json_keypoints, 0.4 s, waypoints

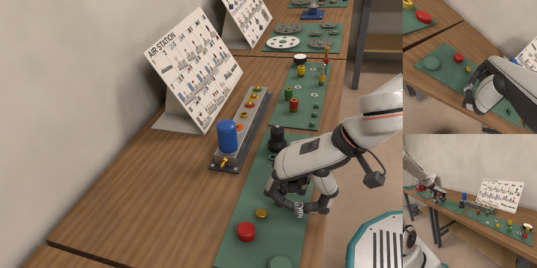R 457 294 14, 0 0 -100, 100 1 0, 5, tips 24 46 154, 26 83 157, 9 62 92, -14 58 82, -30 58 74. Base. Camera 396 801 598, 38 -72 -58, -92 -37 -13
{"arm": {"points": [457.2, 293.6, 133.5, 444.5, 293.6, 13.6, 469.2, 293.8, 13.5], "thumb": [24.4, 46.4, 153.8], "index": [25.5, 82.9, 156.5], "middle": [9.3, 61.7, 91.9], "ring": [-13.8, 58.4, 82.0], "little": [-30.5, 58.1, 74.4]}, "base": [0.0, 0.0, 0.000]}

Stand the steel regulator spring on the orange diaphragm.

{"arm": {"points": [457.6, 293.5, 136.3, 447.3, 293.5, 16.4, 467.3, 293.6, 16.3], "thumb": [25.3, 54.0, 150.8], "index": [27.5, 74.0, 152.5], "middle": [9.3, 63.7, 89.9], "ring": [-14.8, 60.4, 80.0], "little": [-30.5, 59.1, 72.4]}, "base": [-0.2, -0.2, 0.000]}
